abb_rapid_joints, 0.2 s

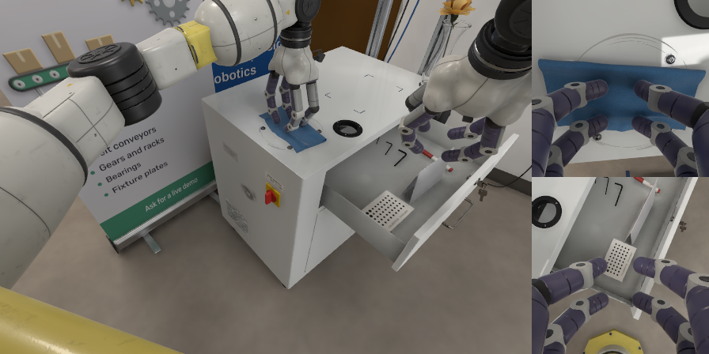R joints 97 35 -78 110 -104 100 -8, 730 -200 1021, 42 -7 -91, -16 -99 0, 36, tips 29 -31 235, 29 31 235, -29 30 234, -29 -31 235. L joints 90 11 -79 47 -97 99 -94, 919 171 882, -3 -1 -100, -65 -76 2, 36, tips 29 31 234, 29 -30 234, -29 -31 234, -29 31 235. Torso joints 535. Camera 149 23 1402, 67 20 -71, 28 -96 0
T_ROB_R: MoveAbsJ [97.4,34.7,-78.1,110.4,-103.8,100.3,-8.2], vmax, fine, tool0;
T_ROB_R: g_MoveTo 35.8;
T_ROB_R: Set_thumb [29.5,-30.5,234.9];
T_ROB_R: Set_index [29.5,30.8,234.8];
T_ROB_R: Set_middle [-29.5,30.4,234.4];
T_ROB_R: Set_ring [-29.5,-31.2,234.8];
T_ROB_L: MoveAbsJ [90.0,10.8,-78.9,47.1,-96.5,99.1,-94.4], vmax, fine, tool0;
T_ROB_L: g_MoveTo 35.6;
T_ROB_L: Set_thumb [29.5,30.7,234.3];
T_ROB_L: Set_index [29.5,-30.5,234.5];
T_ROB_L: Set_middle [-29.5,-31.2,234.4];
T_ROB_L: Set_ring [-29.5,30.7,234.7];
Set_torso [534.9];

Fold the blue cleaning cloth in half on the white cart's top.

T_ROB_R: MoveAbsJ [97.4,34.8,-78.1,110.5,-103.9,100.2,-8.1], vmax, fine, tool0;
T_ROB_R: Set_index [29.5,30.2,234.6];
T_ROB_R: Set_middle [-29.5,30.3,234.4];
T_ROB_R: Set_ring [-29.5,-31.3,234.8];
T_ROB_L: MoveAbsJ [89.4,11.7,-79.3,49.4,-97.5,97.7,-93.1], vmax, fine, tool0;
T_ROB_L: g_MoveTo 36.2;
T_ROB_L: Set_thumb [29.5,31.3,234.7];
T_ROB_L: Set_index [29.5,-30.2,234.2];
T_ROB_L: Set_middle [-29.5,-30.9,234.3];
T_ROB_L: Set_ring [-29.5,30.6,234.7];
